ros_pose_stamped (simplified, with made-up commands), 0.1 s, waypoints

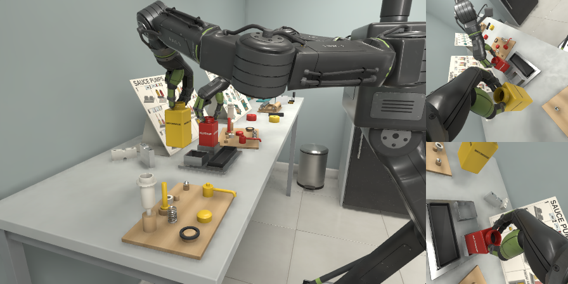R 534 -61 142, 12 -14 -98, 78 62 0, 32, tips 15 23 124, 24 70 125, 6 71 125, -10 43 56, -22 42 51. L 550 173 233, 19 -4 -98, 18 98 -1, 32, tips 15 -24 124, 24 -71 125, 6 -70 125, -10 -42 56, -22 -42 51. Base. Camera 232 896 372, 27 -91 -31, -96 -29 0
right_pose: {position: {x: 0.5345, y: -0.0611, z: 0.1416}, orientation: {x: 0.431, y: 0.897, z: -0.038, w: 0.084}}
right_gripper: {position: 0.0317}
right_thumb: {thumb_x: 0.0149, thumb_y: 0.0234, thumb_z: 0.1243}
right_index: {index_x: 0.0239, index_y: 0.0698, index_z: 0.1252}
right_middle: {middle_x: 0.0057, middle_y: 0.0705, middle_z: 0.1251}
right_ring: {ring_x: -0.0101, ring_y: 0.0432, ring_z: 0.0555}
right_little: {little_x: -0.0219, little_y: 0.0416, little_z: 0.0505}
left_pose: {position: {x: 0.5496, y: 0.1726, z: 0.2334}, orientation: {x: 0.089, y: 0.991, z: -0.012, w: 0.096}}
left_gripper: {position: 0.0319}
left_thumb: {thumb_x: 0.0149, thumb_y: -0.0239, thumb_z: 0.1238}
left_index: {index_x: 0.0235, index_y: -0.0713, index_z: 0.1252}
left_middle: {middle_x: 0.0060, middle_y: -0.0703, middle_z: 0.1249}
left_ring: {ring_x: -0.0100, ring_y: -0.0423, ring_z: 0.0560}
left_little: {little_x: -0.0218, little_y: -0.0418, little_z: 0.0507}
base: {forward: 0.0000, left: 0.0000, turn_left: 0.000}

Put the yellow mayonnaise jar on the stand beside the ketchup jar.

right_pose: {position: {x: 0.5352, y: -0.0614, z: 0.1377}, orientation: {x: 0.431, y: 0.897, z: -0.044, w: 0.085}}
right_gripper: {position: 0.0177}
right_thumb: {thumb_x: 0.0169, thumb_y: 0.0513, thumb_z: 0.1154}
right_index: {index_x: 0.0218, index_y: 0.0552, index_z: 0.1213}
right_middle: {middle_x: 0.0053, middle_y: 0.0571, middle_z: 0.1206}
right_ring: {ring_x: -0.0104, ring_y: 0.0425, ring_z: 0.0557}
right_little: {little_x: -0.0214, little_y: 0.0416, little_z: 0.0510}
left_pose: {position: {x: 0.5498, y: 0.1727, z: 0.2340}, orientation: {x: 0.093, y: 0.991, z: -0.009, w: 0.096}}
left_gripper: {position: 0.0179}
left_thumb: {thumb_x: 0.0175, thumb_y: -0.0500, thumb_z: 0.1156}
left_index: {index_x: 0.0218, index_y: -0.0565, index_z: 0.1214}
left_middle: {middle_x: 0.0057, middle_y: -0.0576, middle_z: 0.1200}
left_ring: {ring_x: -0.0101, ring_y: -0.0425, ring_z: 0.0559}
left_little: {little_x: -0.0209, little_y: -0.0405, little_z: 0.0517}
base: {forward: -0.0001, left: 0.0005, turn_left: 0.000}
